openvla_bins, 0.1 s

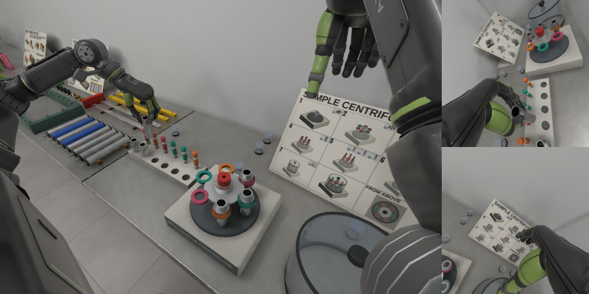R 171 -109 334, 3 78 62, 67 -48 57, 96, tips 15 -12 123, 21 106 124, 4 106 125, -13 107 122, -28 104 102. L -239 -90 667, 3 78 62, -100 -3 9, 16, tips 16 -30 124, 24 -59 125, 6 -62 125, -10 -42 56, -22 -42 51. Base. Camera 550, -3 -78 -62

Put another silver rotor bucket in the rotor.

128 128 128 128 128 128 255 128 128 128 128 128 128 128 128 128 128 128 128 128 128 128 141 128 118 128 128 128 3 128 128 128 128 128 128 128 128 128 128 128 128 128 128 128 128 128 128
